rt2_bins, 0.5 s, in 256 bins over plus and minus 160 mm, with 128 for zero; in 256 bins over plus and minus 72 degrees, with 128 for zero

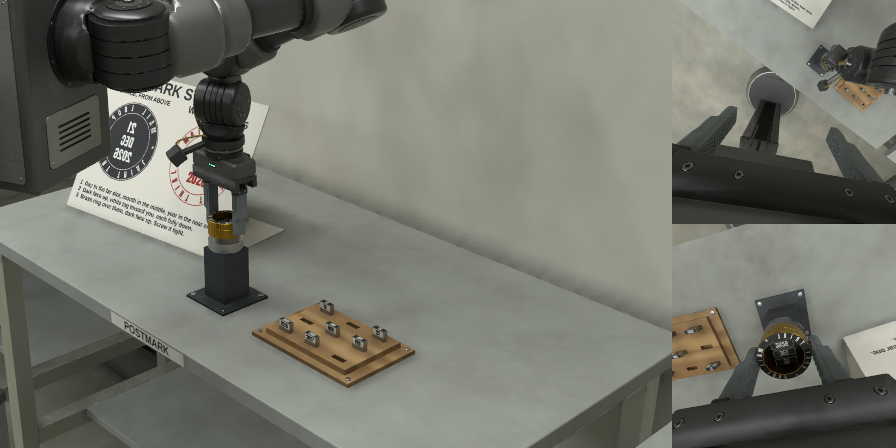R 404 -206 143, 0 0 -100, 39 92 0, 59. L 313 -50 510, 0 0 -100, 0 -100 0, 110. Camera -1116 -1026 890, 85 35 -40, 38 -92 1

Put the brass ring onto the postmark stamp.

0 129 128 125 128 128 128 126 128 128 128 128 128 128 0
